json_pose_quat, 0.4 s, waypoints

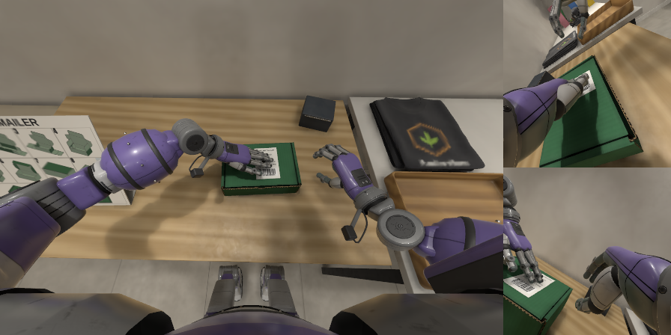R 343 -188 939, 56 30 -77, 76 16 63, 41, tips 15 19 124, 21 75 125, 4 75 125, -13 75 122. L 374 39 846, 1 -1 -100, -19 98 -1, 30, tips 55 -104 74, 27 -143 98, 4 -154 101, -17 -142 101. Base. Head 0 62. Camera 100 0 1388, 47 0 -88, 0 -100 0
{"right": {"position": [0.343, -0.188, 0.939], "rotation": [0.141, 0.569, 0.749, 0.311], "gripper": 0.041, "thumb": [0.015, 0.019, 0.124], "index": [0.021, 0.075, 0.125], "middle": [0.004, 0.075, 0.125], "ring": [-0.013, 0.075, 0.122]}, "left": {"position": [0.374, 0.039, 0.846], "rotation": [0.005, -0.096, 0.995, -0.004], "gripper": 0.030, "thumb": [0.055, -0.104, 0.074], "index": [0.027, -0.143, 0.098], "middle": [0.004, -0.154, 0.101], "ring": [-0.017, -0.142, 0.101]}, "base": [0.000, 0.000, 0.000], "head": [0.001, 1.082]}

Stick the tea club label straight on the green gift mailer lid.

{"right": {"position": [0.384, -0.266, 0.953], "rotation": [0.150, 0.570, 0.753, 0.292], "gripper": 0.058, "thumb": [0.015, 0.010, 0.124], "index": [0.021, 0.084, 0.125], "middle": [0.004, 0.085, 0.125], "ring": [-0.013, 0.085, 0.122]}, "left": {"position": [0.346, 0.038, 0.869], "rotation": [0.002, -0.072, 0.997, 0.001], "gripper": 0.029, "thumb": [0.056, -0.104, 0.074], "index": [0.026, -0.144, 0.096], "middle": [0.005, -0.153, 0.102], "ring": [-0.017, -0.145, 0.097]}}
